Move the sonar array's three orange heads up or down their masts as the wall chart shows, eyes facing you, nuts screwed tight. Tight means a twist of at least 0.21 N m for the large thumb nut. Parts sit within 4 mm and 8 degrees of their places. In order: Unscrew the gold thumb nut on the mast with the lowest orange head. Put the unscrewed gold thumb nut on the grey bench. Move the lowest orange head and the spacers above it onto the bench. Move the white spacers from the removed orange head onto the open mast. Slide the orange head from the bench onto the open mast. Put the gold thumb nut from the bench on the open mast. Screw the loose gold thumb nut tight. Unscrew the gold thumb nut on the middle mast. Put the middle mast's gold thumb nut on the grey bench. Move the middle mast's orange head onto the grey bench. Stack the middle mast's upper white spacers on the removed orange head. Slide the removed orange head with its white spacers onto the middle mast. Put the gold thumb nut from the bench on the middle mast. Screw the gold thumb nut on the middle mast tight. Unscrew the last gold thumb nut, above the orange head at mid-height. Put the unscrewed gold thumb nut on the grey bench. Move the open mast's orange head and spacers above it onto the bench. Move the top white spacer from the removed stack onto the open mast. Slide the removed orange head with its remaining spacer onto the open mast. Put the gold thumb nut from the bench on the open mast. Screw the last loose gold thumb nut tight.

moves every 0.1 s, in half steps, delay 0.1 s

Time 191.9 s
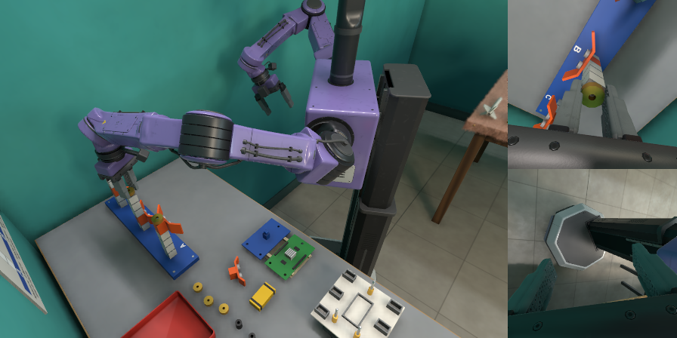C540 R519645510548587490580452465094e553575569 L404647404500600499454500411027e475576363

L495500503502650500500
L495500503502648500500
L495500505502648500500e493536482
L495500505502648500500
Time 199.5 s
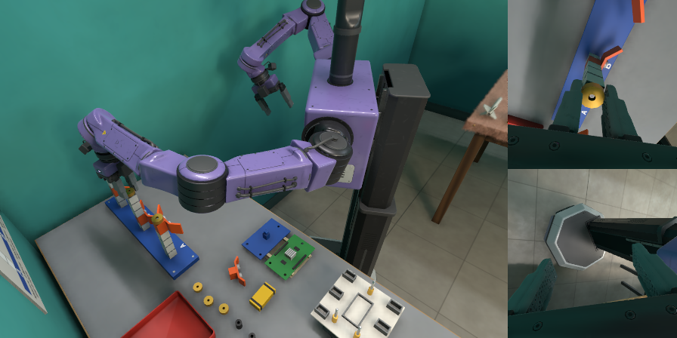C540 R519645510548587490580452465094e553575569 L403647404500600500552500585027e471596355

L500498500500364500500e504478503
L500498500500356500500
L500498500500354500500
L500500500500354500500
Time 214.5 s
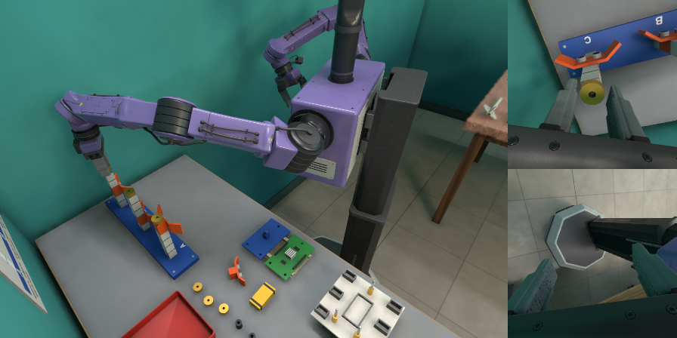C540 R540645520543587477567452444094e590575568 L376647430500600500526500403038e453585396

L500500500500636500500
L500500498500636500500
L500500500500636500500
L500500500500634500500e495518490
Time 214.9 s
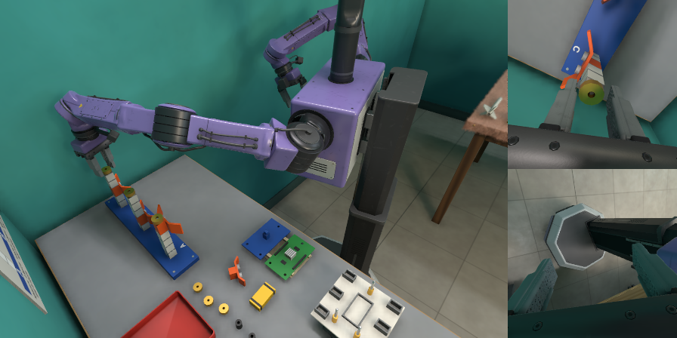C540 R540645520543587477567452444094e590575568 L376647430500600500447500415038e452587394

L500500500498634500500
L500500500500634500500
L500500500500636500500
L500500500500636500500
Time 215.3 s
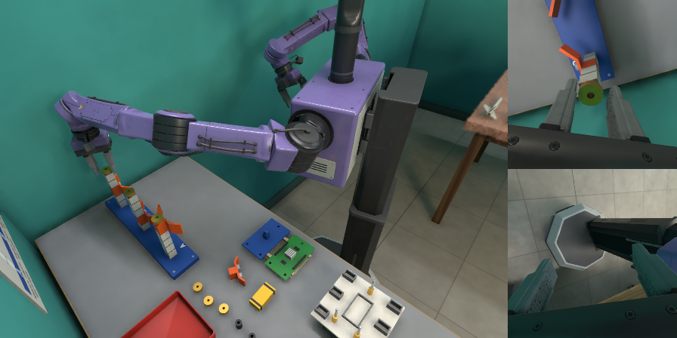C540 R540645520543587477567452444094e590575568 L376647430500600500402500481038e451590392

L500500500500634500500e497516494
L502500500500634500500
L500500500500634500500
L500500500500636500500
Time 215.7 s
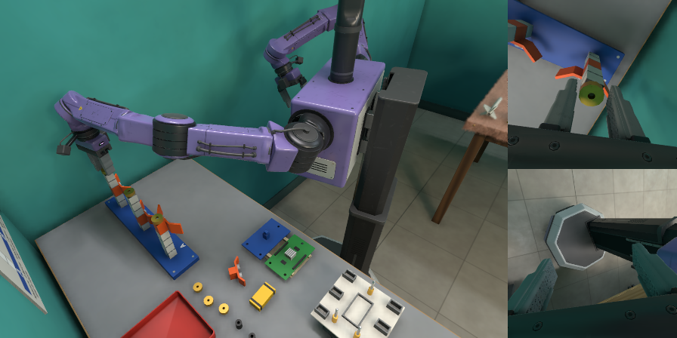C540 R540645520543587477567452444094e590575568 L376647430500600500419500558038e451593391

L500498500500636500500e498516496
L500498500500636500500
L500500500500634500500
L500500500500620500462
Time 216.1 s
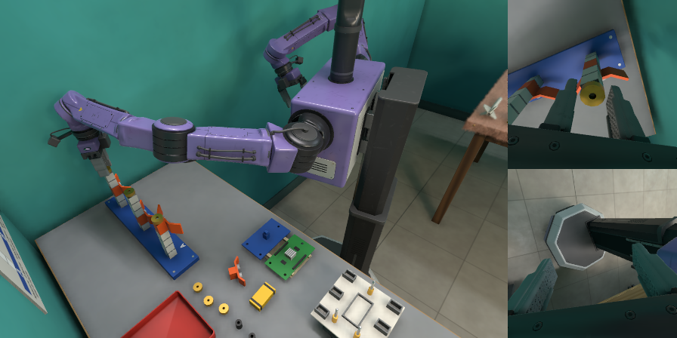C540 R540645520543587477567452444094e590575568 L376647430500600500488500599038e450595391

L500500500500544500500
L500500498500456502500e498500496
L500500498500390502500
L500500498500368500500
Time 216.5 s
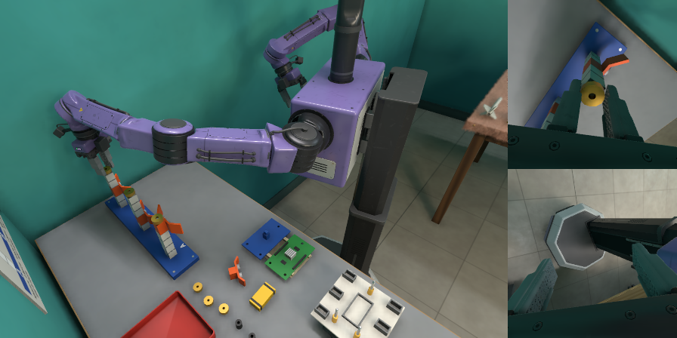C540 R540645520543587477567452444094e590575568 L376647430500600500524500597029e450596391

L500500498500366500500
L500500498500366500500
L500500500500364500500e504488502
L500500500500364500500
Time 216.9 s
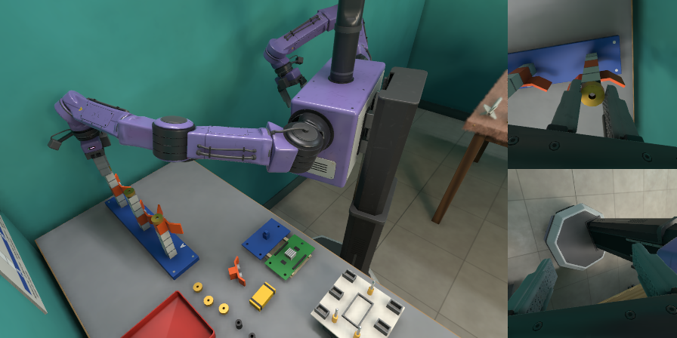C540 R540645520543587477567452444094e589575568 L376647430500600500447500585029e451593391

L500500500500364500500
L500500500500366500500
L498500500500366500500e503488506
L498500500500364500500
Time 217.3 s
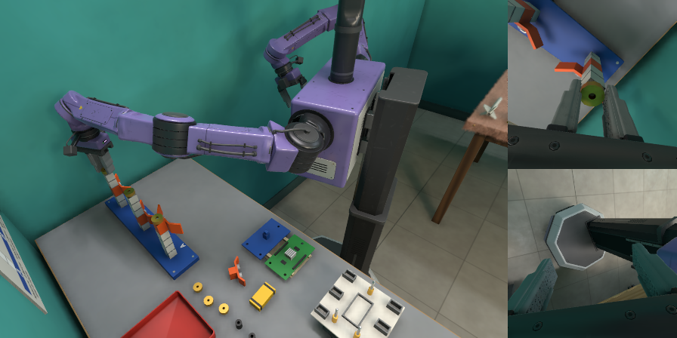C540 R540645520543587477567452444094e590575568 L377647430500600500402500519029e451591392

L498500500500364500500
L498500500500364500500
L498500500500366500500e503488508
L496500500500364500500
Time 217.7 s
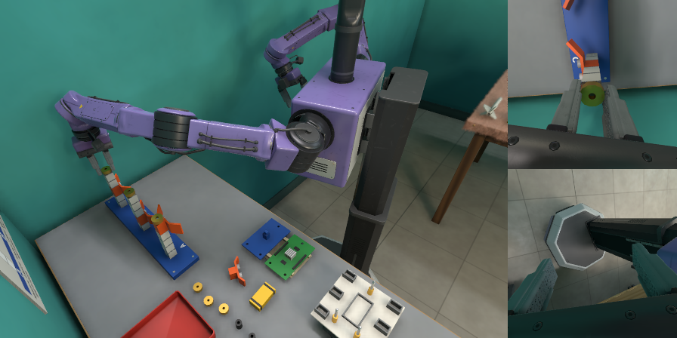C540 R540645520543587477567452444094e589575568 L377647430500600500419500441029e452588393

L496500500500364500500
L496500498500364500500
L496500498500366502500e501486510
L496500498500366502500
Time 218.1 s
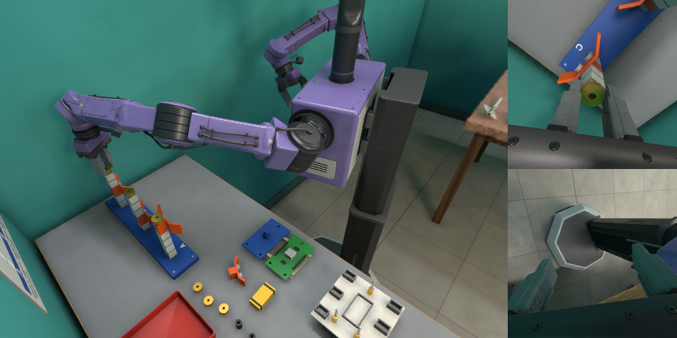C540 R540645520543587477567452444094e590575568 L377647430500600500487500401029e452586395

L496500498498364502500
L496500498498364500500
L496500498500364500500e503490512
L496500496500364500500
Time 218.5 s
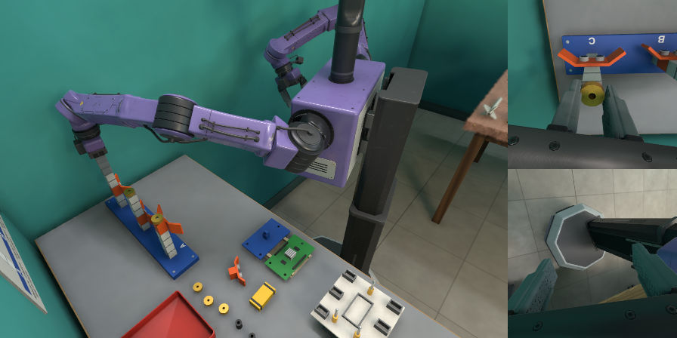C540 R540645520543587477567452444094e590575568 L377647431500600500564500423029e453584397

L496500496498364500500
L498500496498372500500
L498500496498410500500
hold
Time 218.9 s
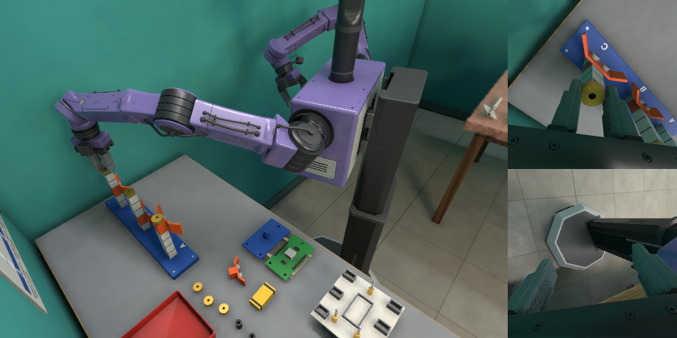C540 R540645520543587477567452444094e589575568 L377646431500600500600500494029e454582399

hold
hold
hold
L500500498500500500500
hold
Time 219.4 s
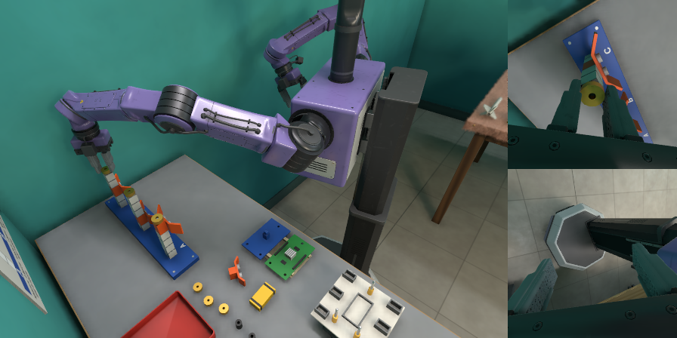C540 R540645520543587477567452444094e589575568 L377646431500600500599500514029e454581400

hold
hold
L500500496498548500510
L498500496498594500509
L498500496500628500500
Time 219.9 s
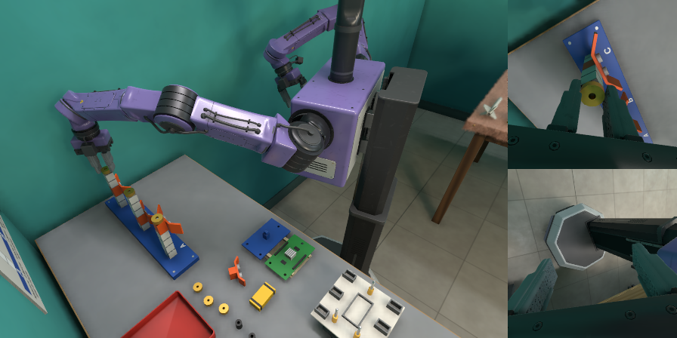C540 R540645520543587477567452444094e589575568 L377646430500600500600500509036e454581400

L500500498500634500500
L500500500500636500500e496512482
L502500500500636500500
L500500500500636500500
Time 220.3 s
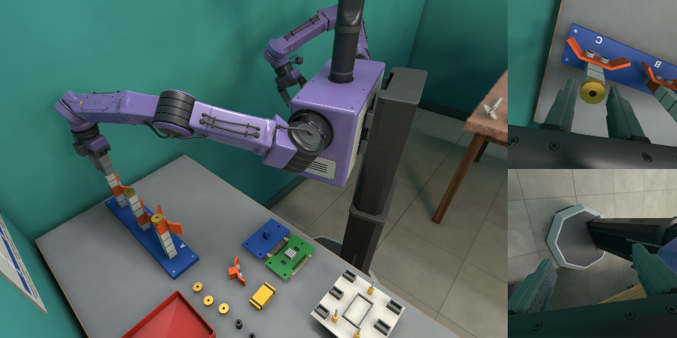C540 R540645520543587477567452444094e589575568 L376647430500600500577500436038e453583398

L500500500500634500500
L500500500500634500500e495516486
L500500500500634500500
L500500500500636500500
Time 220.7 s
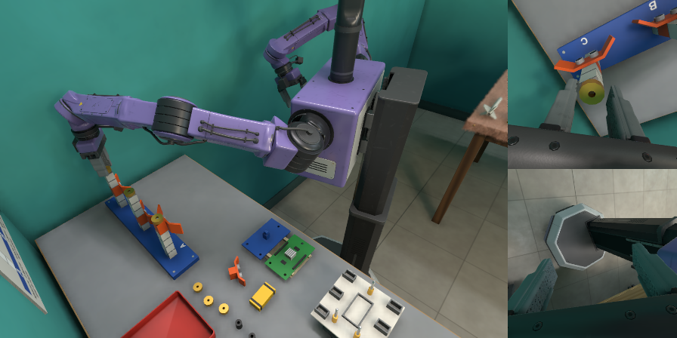C540 R540645520543587477567452444094e589575568 L376647430500600500506500400038e453585395

L500500500500636500500
L500500500498634500500
L500498500500634500500e495516490
L500500500500634500500
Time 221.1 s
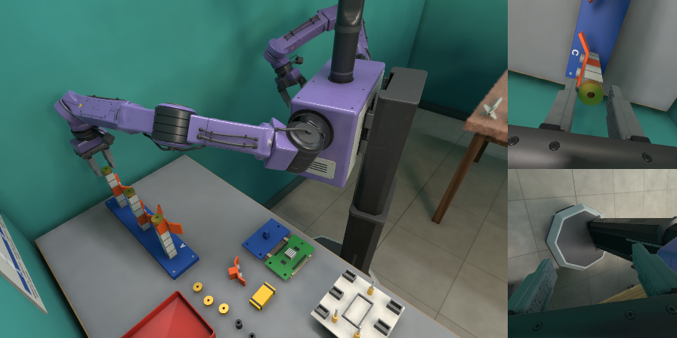C540 R540645520543587477567452444094e589575568 L376646430500600500431500428038e452587394

L500500498500636500500
L500500498500636500500
L500500500500636500500
L500500502500634500500e497518494
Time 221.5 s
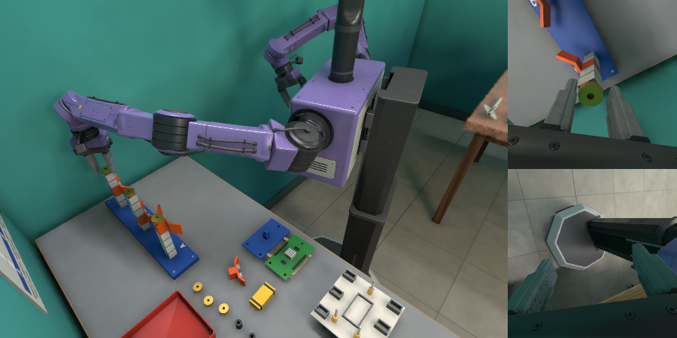C540 R540645520543587477567452444094e589575568 L376647430500600500400500501038e451590392

L502500500500634500500
L500500500500634500500
L500500500500636500500
L500500502500636502500
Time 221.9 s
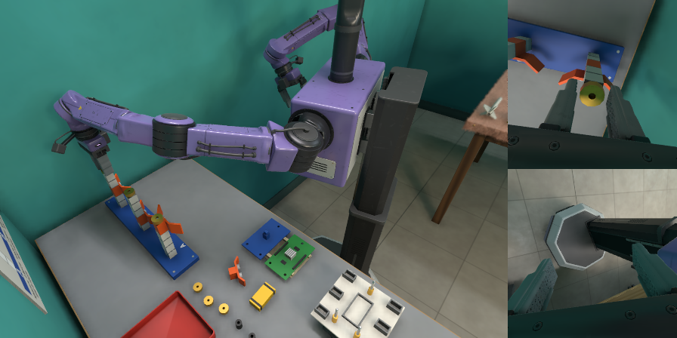C540 R540645520543587477567452444094e589575568 L376646430500600500432500574038e451592391

L500500502500636502500e495518492
L500500500500634500500
L500500498500620500462
L500500498500544500500
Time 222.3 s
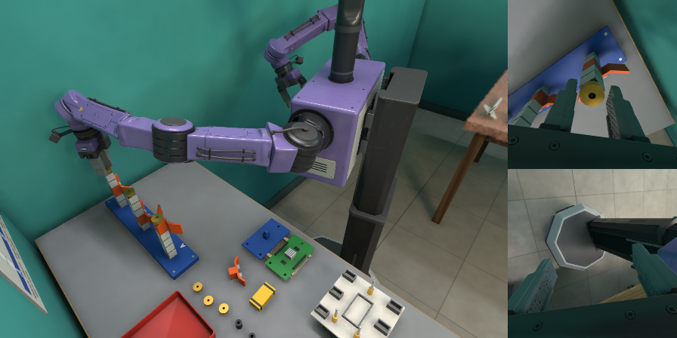C540 R540645520543587477567452444094e589575568 L376646430500600500508500600038e450595391

L500500498500456500500
L500500498500390500500
L500500498500368500500e502486504
L500500498500364500500
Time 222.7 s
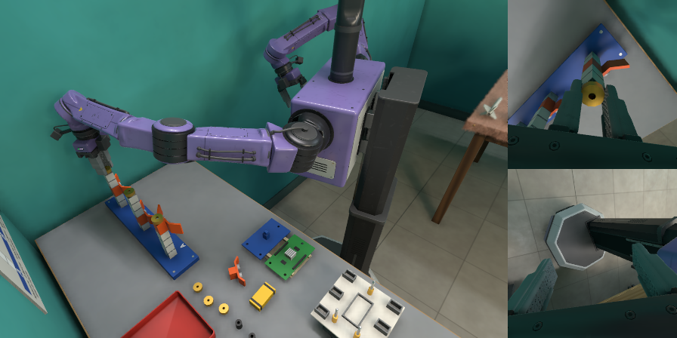C540 R540645520543587477567452444094e589575568 L376646430500600500506500600027e450595391

L500500498500366500500
L500500498500366500500e502490502
L500500500500364500500
L500500500500364500500
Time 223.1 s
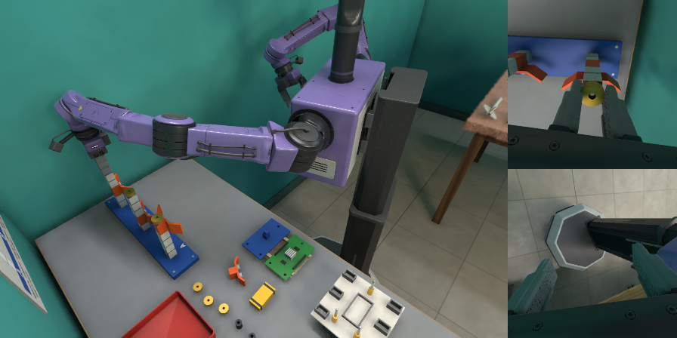C540 R540645520543587477567452444094e589575568 L376646430500600500431500573027e451592391

L500500500500364500500
L498500500500366500500e503488506
L498500500500364500500
L498500500500364500500
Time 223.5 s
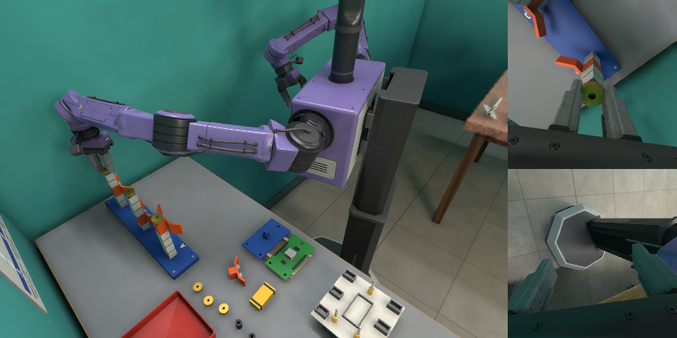C540 R540645520543587477567452444094e589575568 L377646430500600500400500499027e451590392

L498500500500364500500
L498500500500366500500e503488510
L496500500500366500500
L496500498500364500500
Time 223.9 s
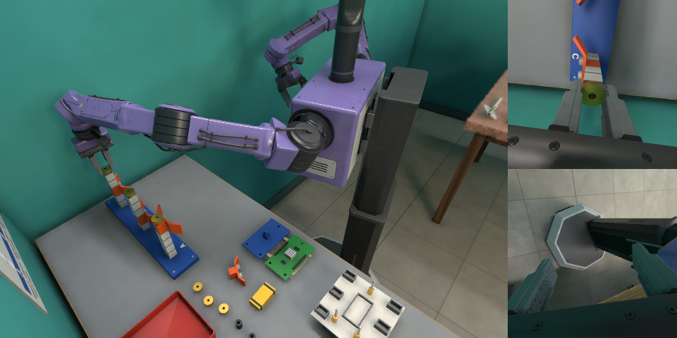C540 R540645520543587477567452444094e589575568 L377646430500600500433500426027e452587393

L496500498500364500500
L496500498500364500500e503488510
L496500498500364500500
L496498498500364500500
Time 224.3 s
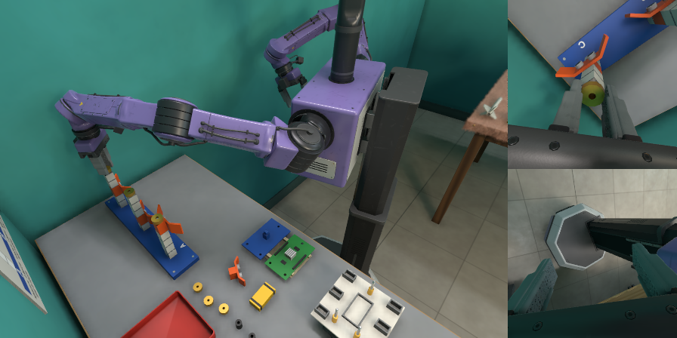C540 R540645520543587477567452444094e590575568 L377646430500600500508500400027e453585395

L496498498498364500500
L496498496498366500500
L496498496498366500500e505492512
L496498496498366500500
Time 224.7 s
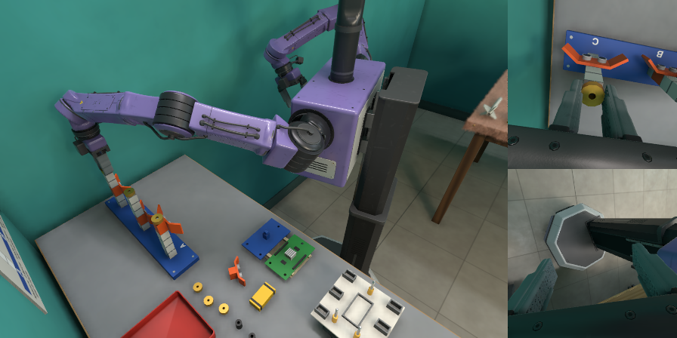C540 R540645520543587477567452444094e589575568 L377646431500600500578500438027e453583398

L498498496498372500500
L498498496498410500500
L498500496498454500500
hold
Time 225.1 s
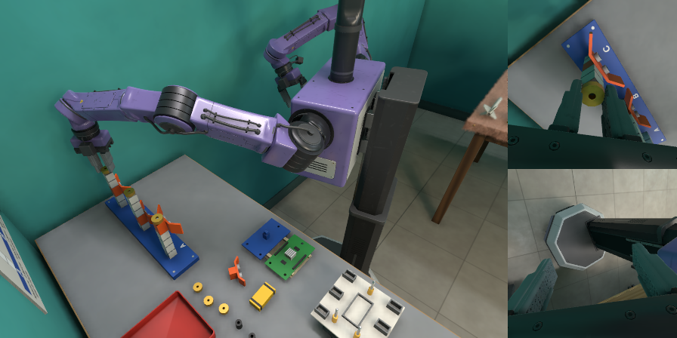C540 R540645520543587477567452444094e589575568 L377646431500600500600500507027e454581400

hold
hold
L500500498500500500500
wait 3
L500500500500500500500
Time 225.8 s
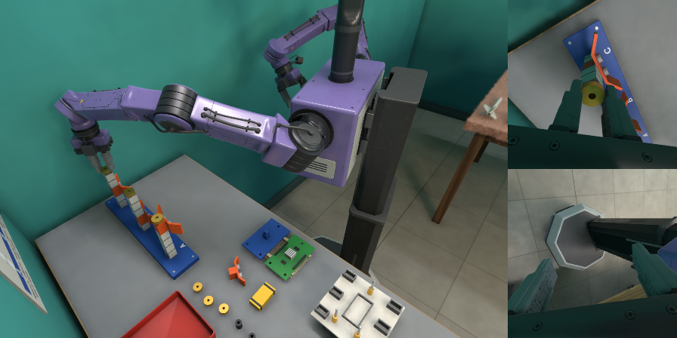C540 R540645520543587477567452444094e589575568 L377646431500600500599500514027e454581400

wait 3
L500500496498546500511
L498500496498592500500
L498500496500628500500
L500500498500634500500
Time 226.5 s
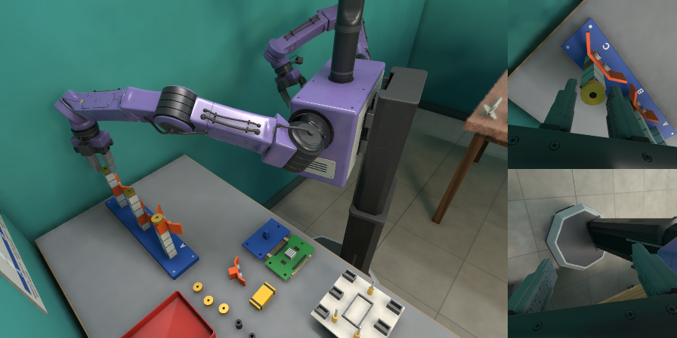C540 R540645520543587477567452444094e589575568 L376646430500600499598500482038e454581400

L502500500500636500500
L502500500500636500500e494514480
L500498500500636500500
L500500500500634500500
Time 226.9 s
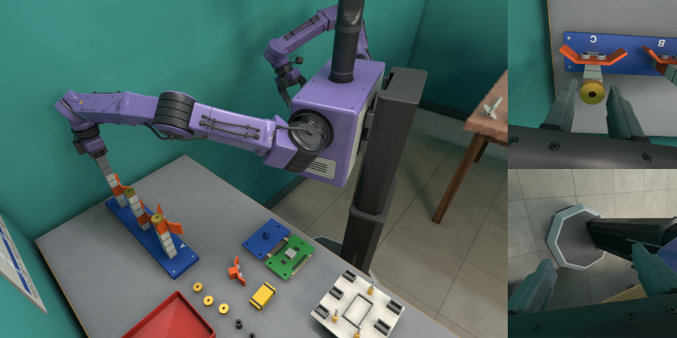C540 R540645520543587477567452444094e589575568 L377646430500600500554500416038e453583397

L500500500500634500500
L500500500500634498500
L500500500500636498500
L500500500500636500500e495516486
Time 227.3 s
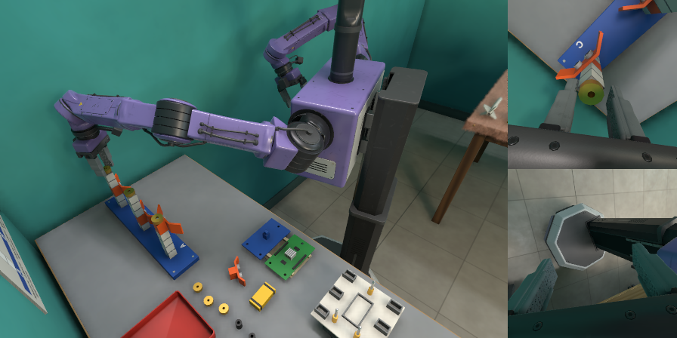C540 R540645520543587477567452444094e590575568 L376646430500600500475500403038e453585395

L500500500500636500500
L500500500500634500500
L500500500500634500500
L500500500500634500500e497518490
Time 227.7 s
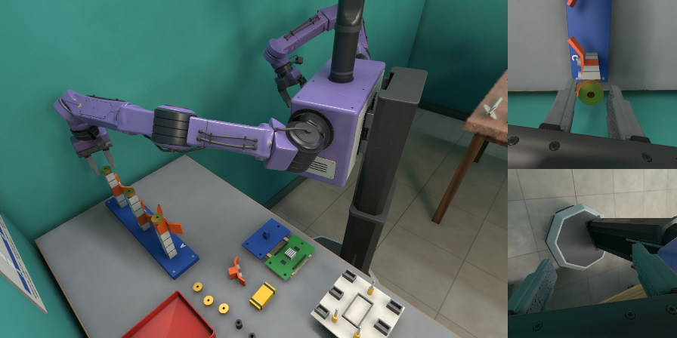C540 R540645520543587477567452444094e589575568 L376646430500600500412500452038e452588394

L500500500500636500500
L500500500500636500500
L500500500500636500500
L500500500500634500500
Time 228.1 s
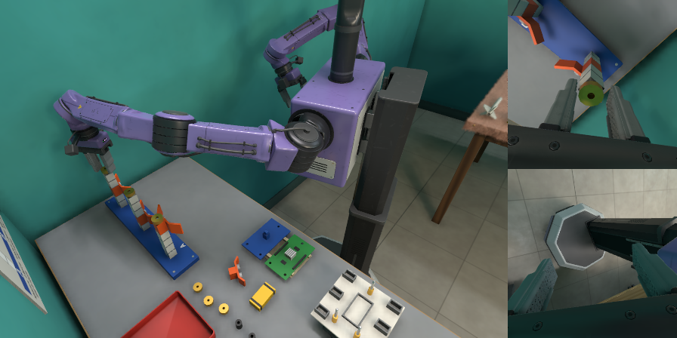C540 R540645520543587477567452444094e589575568 L376646430500600500405500532038e451591392

L500500500500634502500
L500500500500634502500e495516490
L502500500500636500500
L500500500500636500500
